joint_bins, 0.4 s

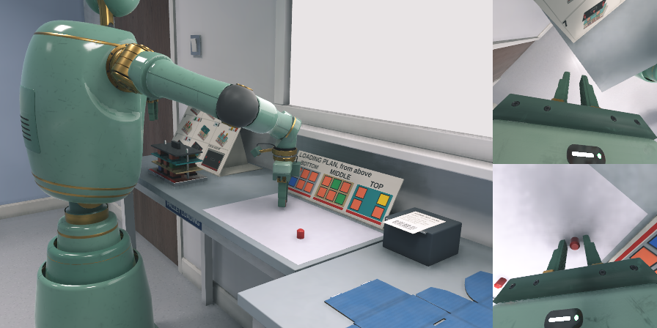R joints 64 72 -75 105 100 -88 -74, 436 -398 18, -1 1 -100, 73 69 0, 31. L joints 96 84 -88 121 121 -105 20, 402 401 156, 1 0 -100, -77 -64 -1, 20. Torso joints 255. Base. Camera -352 -1349 441, 55 79 -25, 82 -57 0

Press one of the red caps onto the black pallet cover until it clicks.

127 127 128 127 127 129 128 72 128 128 128 128 128 128 128 47 128 128 128 128
